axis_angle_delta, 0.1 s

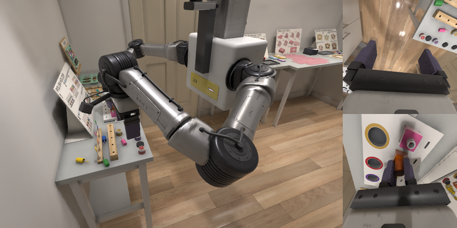R 453 -388 65, 0 0 -100, 92 40 0, 19. L 494 165 286, 0 0 -100, 0 -100 0, 94. Base. Camera 589 615 601, -40 -74 -53, -88 47 0

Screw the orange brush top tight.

right position: 0.0 0.0 0.0; rotation: 0.00 0.00 -1.00 28.6; gripper: 1.2
left position: 0.0 0.0 0.0
base: 0.0 0.0 0.0
